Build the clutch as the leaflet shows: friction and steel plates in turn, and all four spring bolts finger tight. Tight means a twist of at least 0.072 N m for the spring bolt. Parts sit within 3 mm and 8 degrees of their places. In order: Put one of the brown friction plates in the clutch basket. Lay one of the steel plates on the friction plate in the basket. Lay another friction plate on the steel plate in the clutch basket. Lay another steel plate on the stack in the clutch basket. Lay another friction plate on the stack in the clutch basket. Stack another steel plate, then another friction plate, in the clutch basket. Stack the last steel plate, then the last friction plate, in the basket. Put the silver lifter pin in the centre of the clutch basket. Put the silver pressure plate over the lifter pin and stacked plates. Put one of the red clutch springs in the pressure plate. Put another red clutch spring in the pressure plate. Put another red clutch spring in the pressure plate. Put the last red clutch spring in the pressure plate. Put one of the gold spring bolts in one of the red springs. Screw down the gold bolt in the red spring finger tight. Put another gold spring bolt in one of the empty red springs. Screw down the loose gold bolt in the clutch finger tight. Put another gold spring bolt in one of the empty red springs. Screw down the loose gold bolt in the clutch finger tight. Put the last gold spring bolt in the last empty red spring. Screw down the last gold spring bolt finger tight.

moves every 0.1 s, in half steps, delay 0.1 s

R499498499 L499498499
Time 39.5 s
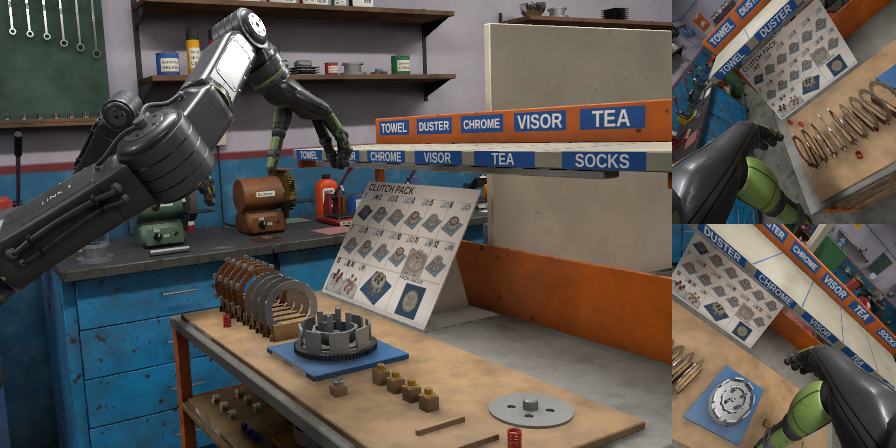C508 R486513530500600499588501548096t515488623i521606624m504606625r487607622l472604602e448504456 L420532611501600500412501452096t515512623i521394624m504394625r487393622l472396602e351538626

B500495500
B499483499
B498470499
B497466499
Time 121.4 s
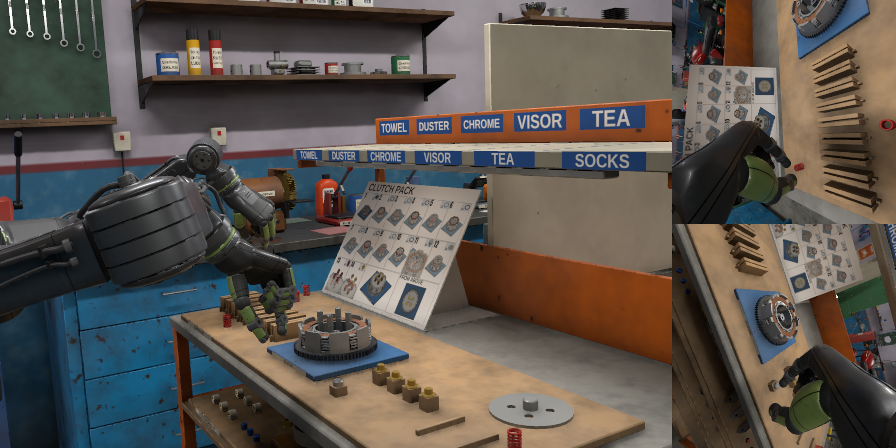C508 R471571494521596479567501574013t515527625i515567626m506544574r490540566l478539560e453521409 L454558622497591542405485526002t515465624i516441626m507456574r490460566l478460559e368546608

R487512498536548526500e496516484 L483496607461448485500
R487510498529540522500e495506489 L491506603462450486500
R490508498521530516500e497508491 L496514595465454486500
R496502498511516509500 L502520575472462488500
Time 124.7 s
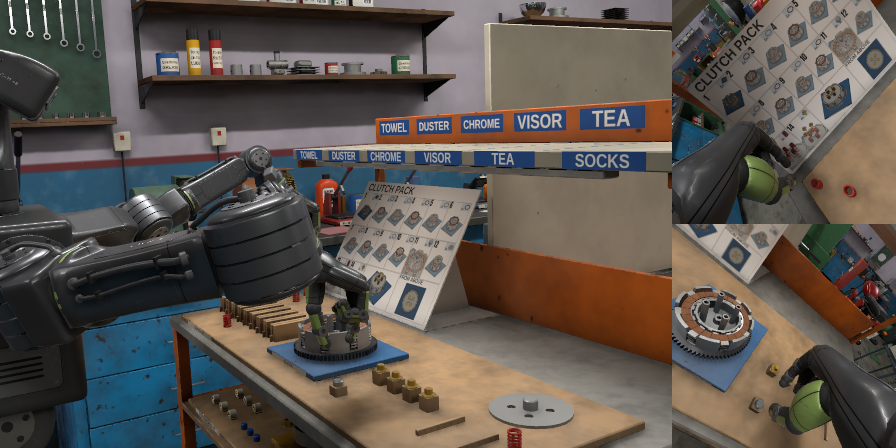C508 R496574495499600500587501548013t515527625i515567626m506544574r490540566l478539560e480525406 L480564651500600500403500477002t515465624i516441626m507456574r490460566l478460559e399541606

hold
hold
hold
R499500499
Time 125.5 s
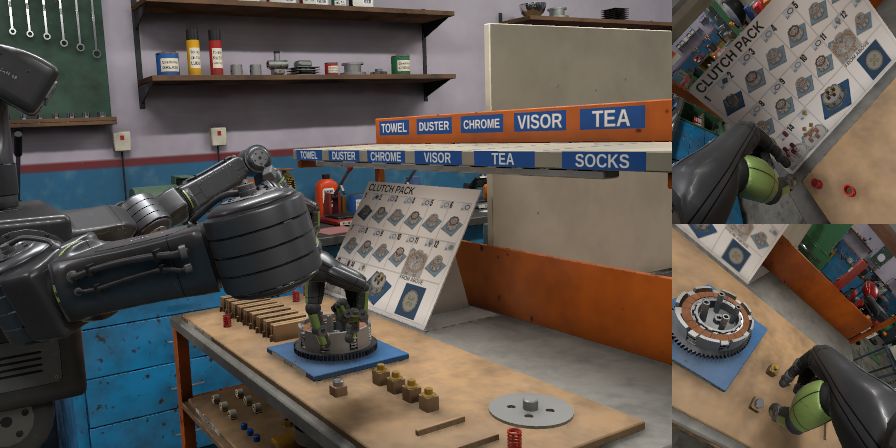C508 R496574495500600500588500548013t515527625i515567626m506544574r490540566l478539560e480523406 L480563651500600500403500477002t515465624i516441626m507456574r490460566l478460559e398540607

Re504480502 Le494488503
Re506478503 Le494484503
Re504478504 Le494486500
R499500499e504476504 Le494484500
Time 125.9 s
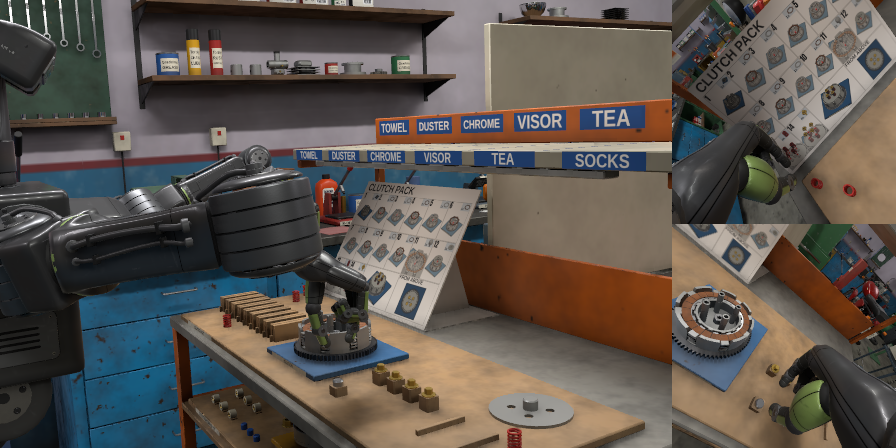C508 R496574495500600500587501548013t515527625i515567626m506544574r490540566l478539560e481519406 L480563651500600500403500477002t515465624i516441626m507456574r490460566l478460559e396538607

Re506478506 Le494482500
Re506478506 Le496482498
Re506480506 Le499482499
R499498499e504484504 L497498497e499484499
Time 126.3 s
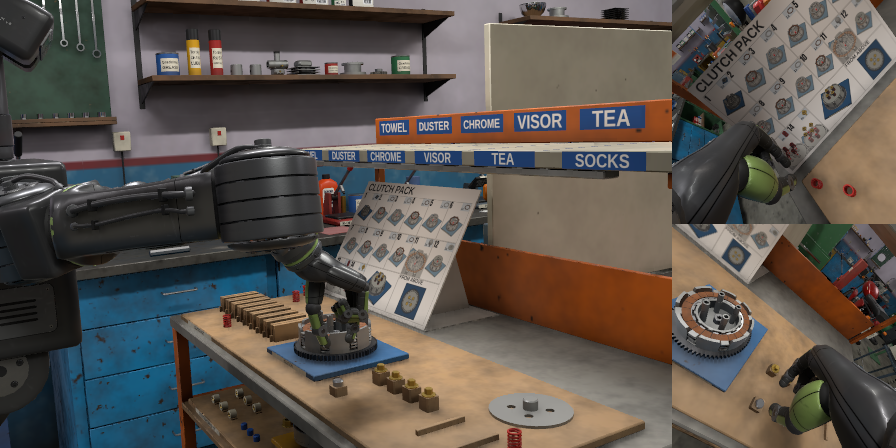C508 R496574495499600500587501548013t515527625i515567626m506544574r490540566l478539560e482513407 L480563651500600500403500477002t515465624i516441626m507456574r490460566l478460559e395534608

Re504486504 Le500488497
R499496499
hold
hold
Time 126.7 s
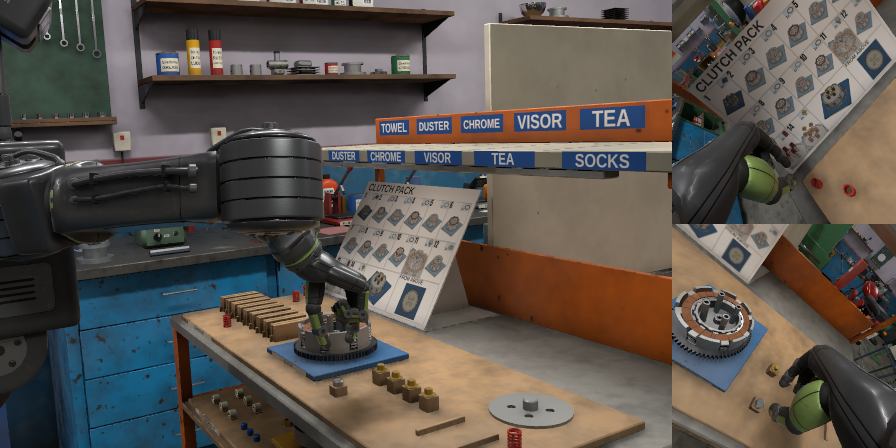C508 R496574495500600500587501548013t515527625i515567626m506544574r490540566l478539560e482511407 L480564651500600500403500477002t515465624i516441626m507456574r490460566l478460559e394532607

hold
hold
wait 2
Lt500505501i500493501m499500504
Lt499519503i499478503m499496521
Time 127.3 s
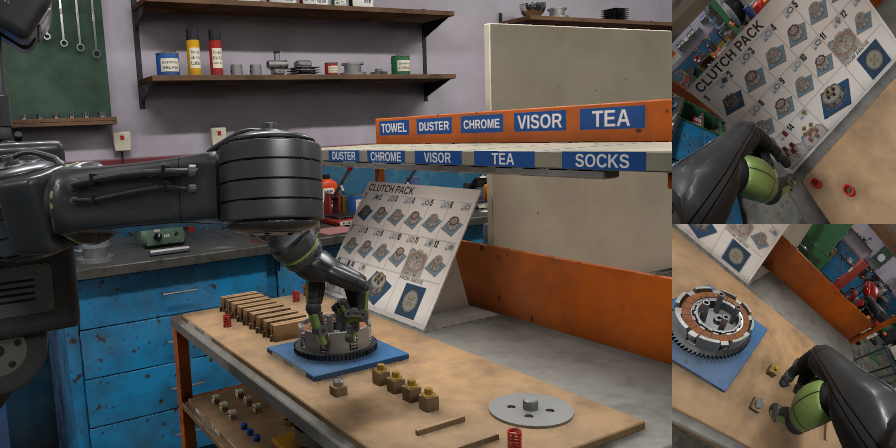C508 R496574495500600500587500548013t515527625i515567626m506544574r490540566l478539560e482510407 L480563651500600500403500477002t515466625i516440626m506457574r490460566l478460559e394532607

Lt500534501i505468501m498475542
Lt500538498i505465497m499452543
Lt501528496i506476496m500444526
Li504485496m502466507
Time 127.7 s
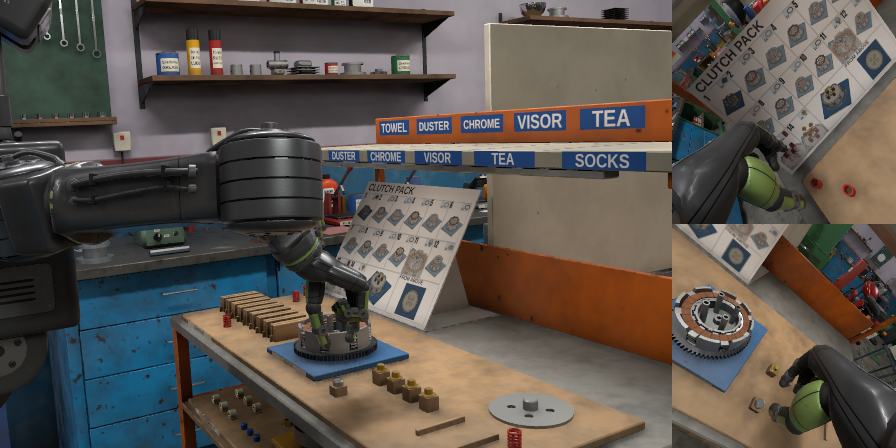C508 R496574495500600500587500548013t515527625i515567626m506544574r490540566l478539560e482510407 L480563651500600500403500477062t515498626i519409628m504432618r490460566l478460559e394532607

Lm502482500
hold
hold
hold
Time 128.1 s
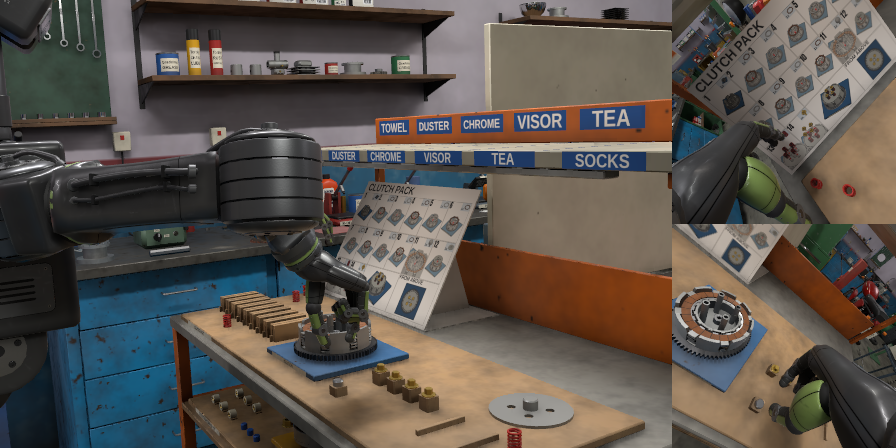C508 R496574495500600500587500548013t515527625i515567626m506544574r490540566l478539560e482510407 L480563651500600500403500477096t515512623i523394624m506394626r490460566l478460559e394532607

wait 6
R499480499 L499478499t500488501i501512501m500509500
R497466497500494500500 L497468497500498500500t500484501i501516501m500512500
R497488497500474500500e489490480 L497506497500492500500t500486501i500513501m500511500
R499522499500452500500 L496558498500488500500t500488500i500512500m500512500
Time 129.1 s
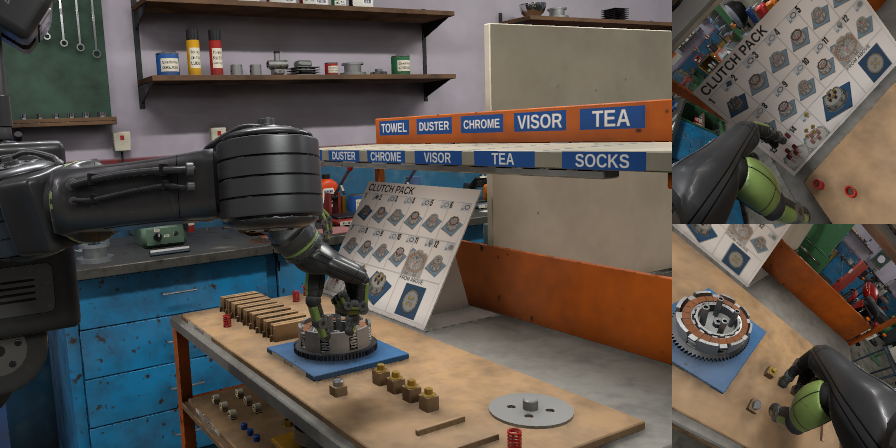C508 R496570495500600500585500552013t515527625i515567626m506544574r490540566l478539560e481509405 L480560651500600500403500475078t515499624i524408625m506403625r490460566l478460559e394531608

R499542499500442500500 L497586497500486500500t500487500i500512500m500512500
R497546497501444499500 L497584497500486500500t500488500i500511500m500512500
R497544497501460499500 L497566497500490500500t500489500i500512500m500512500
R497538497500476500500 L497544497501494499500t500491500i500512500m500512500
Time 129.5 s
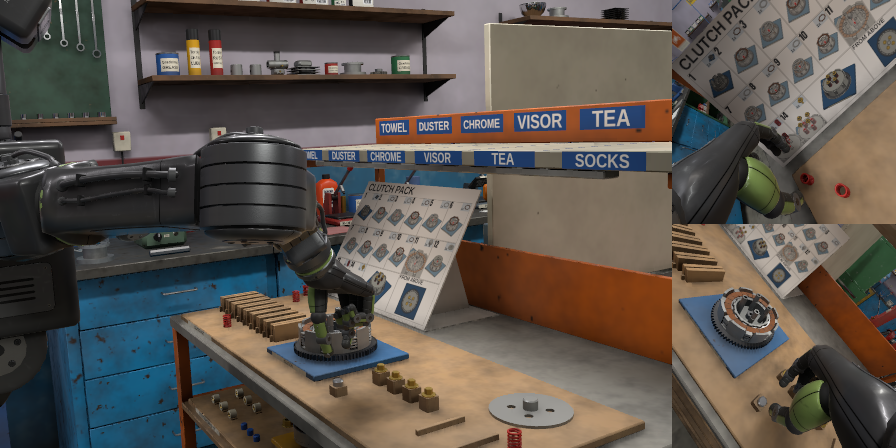C508 R496579495500600500558500582013t515527625i515567626m506544574r490540566l478539560e478513400 L479578651500600499406499465049t515484625i524422626m506418626r490460566l478460559e391540606

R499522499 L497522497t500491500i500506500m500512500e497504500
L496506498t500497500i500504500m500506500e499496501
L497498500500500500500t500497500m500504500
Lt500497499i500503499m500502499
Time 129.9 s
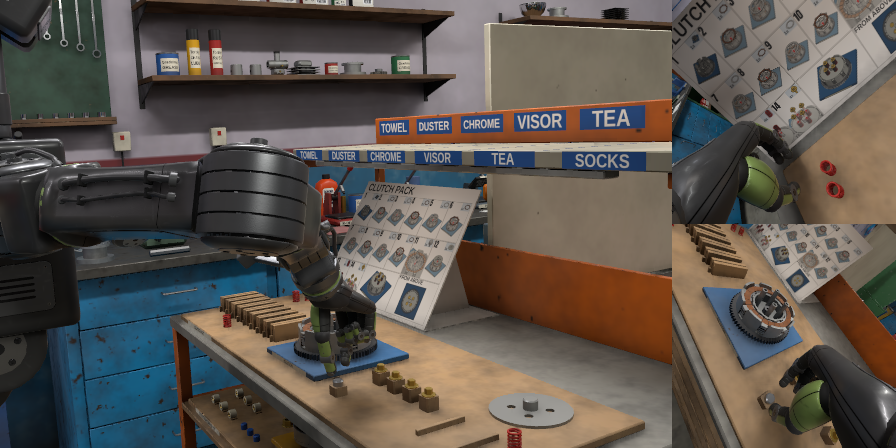C508 R495583495500600500552500586013t515527625i515567626m506544574r490540566l478539560e479513400 L479582651500600500407500464030t515476625i524431626m506430626r490460566l478460559e390541607

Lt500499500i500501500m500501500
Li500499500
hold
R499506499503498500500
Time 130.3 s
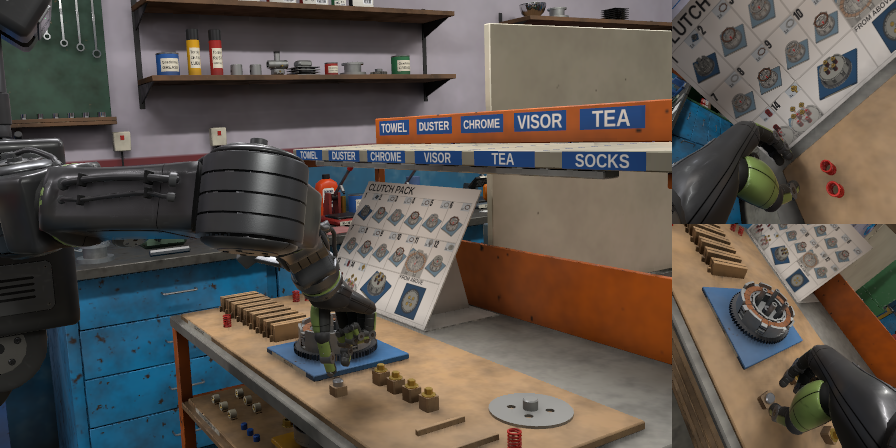C508 R495583495500600500552500585013t515527625i515567626m506544574r490540566l478539560e479513400 L479583651500600500407500464027t515475625i524433625m506432626r490460566l478460559e390541606

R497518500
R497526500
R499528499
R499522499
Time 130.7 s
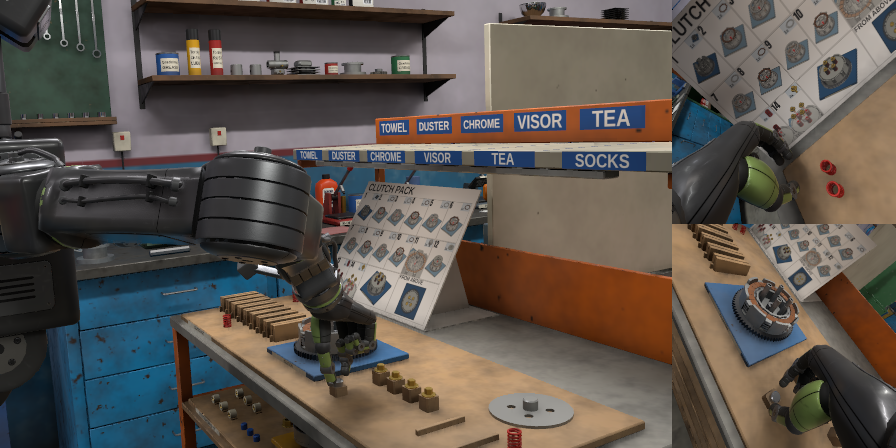C508 R495589495500600501551500586013t515527625i515567626m506544574r490540566l478539560e479516401 L479583651500600500407500464028t515475625i524432625m506432626r490460566l478460559e391541606

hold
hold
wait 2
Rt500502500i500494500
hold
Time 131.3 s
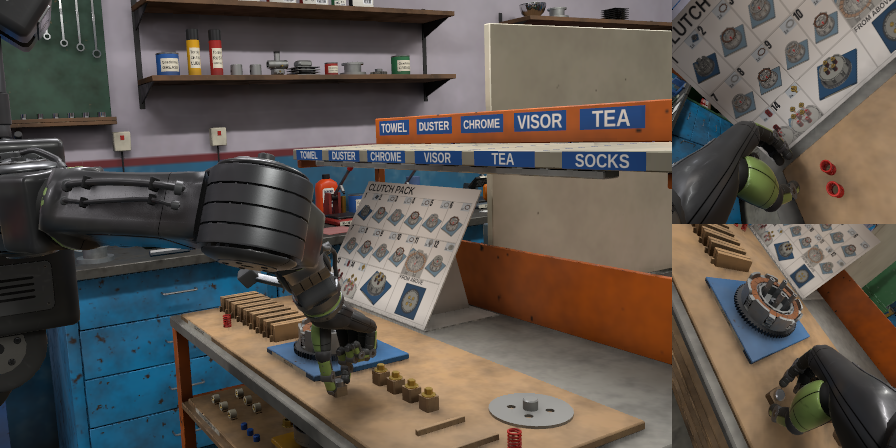C508 R495590495500600501551499586014t515526625i515567626m506544574r490540566l478539560e479517401 L479583651500600500407500464028t515475625i524432625m506432626r490460566l478460559e391541606

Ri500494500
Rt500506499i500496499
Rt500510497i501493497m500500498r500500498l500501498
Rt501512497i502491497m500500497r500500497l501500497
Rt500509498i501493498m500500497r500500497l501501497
